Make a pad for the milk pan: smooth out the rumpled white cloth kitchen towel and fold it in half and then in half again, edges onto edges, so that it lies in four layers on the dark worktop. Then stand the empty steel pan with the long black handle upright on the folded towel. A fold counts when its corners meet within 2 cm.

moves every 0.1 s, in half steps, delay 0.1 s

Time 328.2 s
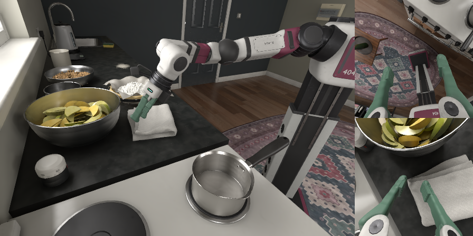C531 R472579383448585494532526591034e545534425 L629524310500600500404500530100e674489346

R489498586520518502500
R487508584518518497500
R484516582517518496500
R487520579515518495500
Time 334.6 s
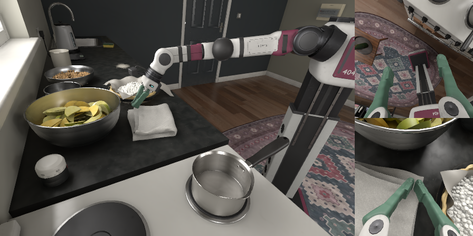C531 R461588416448584483470501595002e547536443 L629524310500600500404500530100e674489346

hold
hold
R503500503500500497538
R508500507502500494500
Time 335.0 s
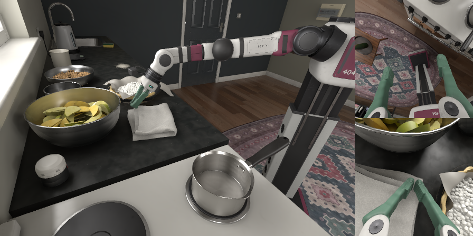C531 R460588416446582483470500595002e547536443 L629524310500600500404500530100e674489346

R515500510502502491500
R519500514502502489500
R519500514503500487500
R519500514503500487500
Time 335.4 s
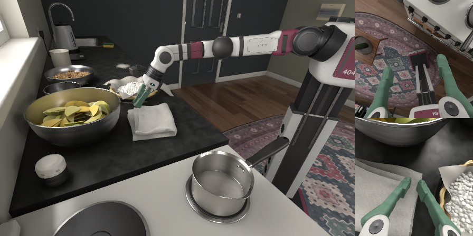C531 R464588418452586485471501596019e547534444 L629524310500600500404500530100e674489346

R521502513502500486500
R519504512502500486500
R515506510504500490500
R512510508502500491500
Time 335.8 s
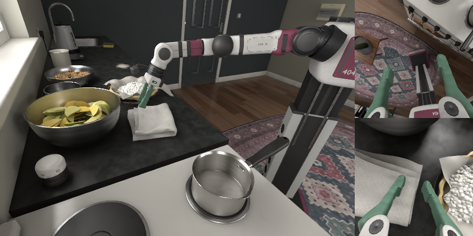C531 R468588421460591486471502596040e546533445 L629524310500600500404500530100e674489346

R509516505
R507518501501500496500
R504516501501500496500
R503510500
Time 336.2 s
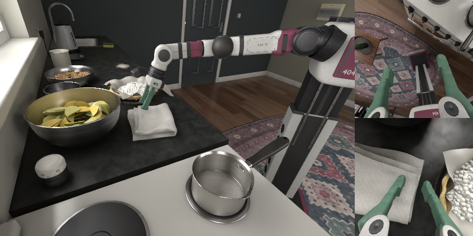C531 R470591422464593487471502596040e546534444 L629524310500600500404500530100e674489346

R502506501501500498500
hold
hold
R501500496500500500466
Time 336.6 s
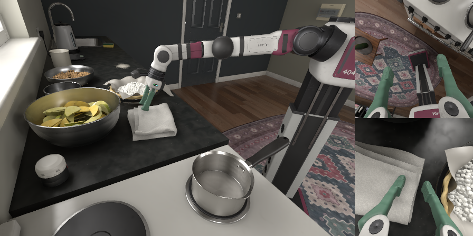C531 R470591422465593488471502596040e546534443 L629524310500600500404500530100e674489346

R502500491
R504500490
R504502490
R504502490
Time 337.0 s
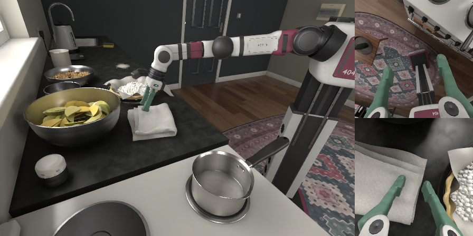C531 R470591420465593488471502596039e546534443 L629524310500600500404500530100e674489346

R504502490
R504502490
R502500491500498500500
R501500496
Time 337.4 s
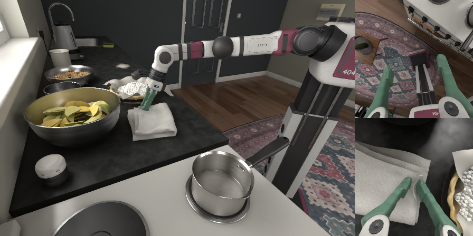C531 R471591418465593488471502596008e546534443 L629524310500600500404500530100e674489346

R500502497500500500500
hold
R500502500
hold
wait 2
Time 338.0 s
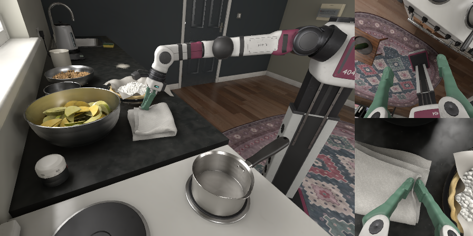C531 R471591418465593488471502596002e546534443 L629524310500600500404500530100e674489346

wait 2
R499500502
R496498505500500503500
R492496503499500507500
R489496504498500509500
R483498504498500511500
